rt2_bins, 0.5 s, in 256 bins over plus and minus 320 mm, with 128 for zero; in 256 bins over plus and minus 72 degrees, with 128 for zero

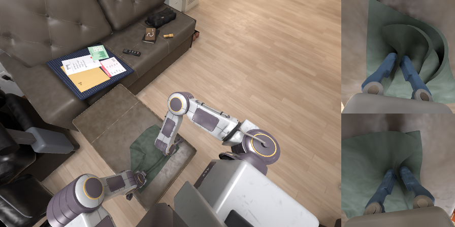R 239 -71 20, 0 0 -100, -100 -1 0, 5. L 249 151 20, 0 0 -100, 100 0 0, 5. Base. Camera 198 -41 795, 24 -27 -93, -74 -68 0

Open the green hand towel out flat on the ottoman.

0 129 128 130 128 128 128 231 129 128 130 128 128 128 231 128 128 128
